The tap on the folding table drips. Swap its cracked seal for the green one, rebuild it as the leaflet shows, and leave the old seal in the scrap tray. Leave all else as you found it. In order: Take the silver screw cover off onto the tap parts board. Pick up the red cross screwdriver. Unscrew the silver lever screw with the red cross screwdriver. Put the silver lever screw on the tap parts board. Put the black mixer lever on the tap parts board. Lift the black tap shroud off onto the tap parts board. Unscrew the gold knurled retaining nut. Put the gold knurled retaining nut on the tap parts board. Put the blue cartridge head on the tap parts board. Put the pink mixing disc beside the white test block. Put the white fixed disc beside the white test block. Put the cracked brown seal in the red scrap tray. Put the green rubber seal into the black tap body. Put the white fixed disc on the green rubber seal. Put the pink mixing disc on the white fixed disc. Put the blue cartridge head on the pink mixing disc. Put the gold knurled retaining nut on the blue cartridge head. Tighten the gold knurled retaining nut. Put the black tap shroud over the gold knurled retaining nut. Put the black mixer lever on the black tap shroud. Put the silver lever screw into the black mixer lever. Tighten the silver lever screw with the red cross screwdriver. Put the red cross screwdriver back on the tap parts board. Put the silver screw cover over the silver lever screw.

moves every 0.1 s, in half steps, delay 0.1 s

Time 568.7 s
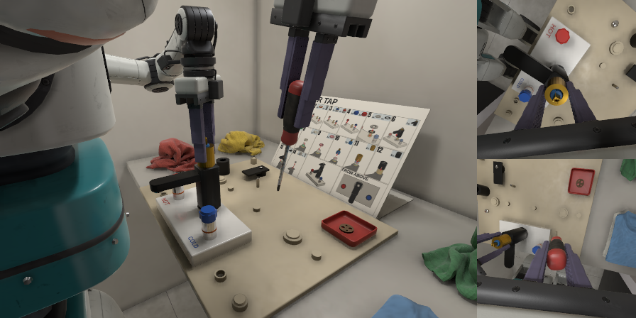C521 R521526346488598518552521417029e537475262 L481557382501600499530500595041e439513441

L500500500500530500500
L500500500500526500500
L500500500500514500500
hold
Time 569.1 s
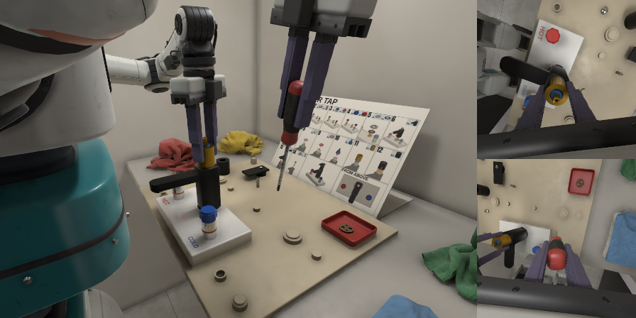C521 R521526346488598518552521417029e537475262 L480557382501600499549500587041e439513441

hold
L500500500500500500521
hold
hold
hold
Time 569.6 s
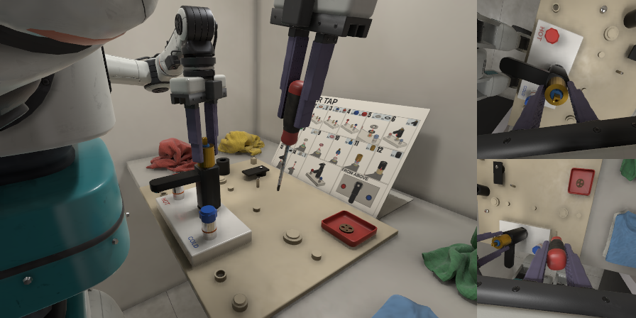C521 R521526346488598518552521417029e537475262 L480557382501600499549500587055e439513441

hold
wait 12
L500500500500492500500
L500500500500470500500
L500500500500448500500
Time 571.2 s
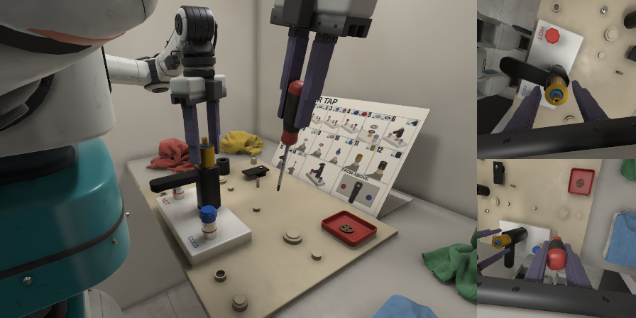C521 R521526346488598518552521417029e537475262 L480557382501600499547500588062e439513441

L500500500500440500500
L500500500500440500500
L500500500500440500500
L500500500500440500500
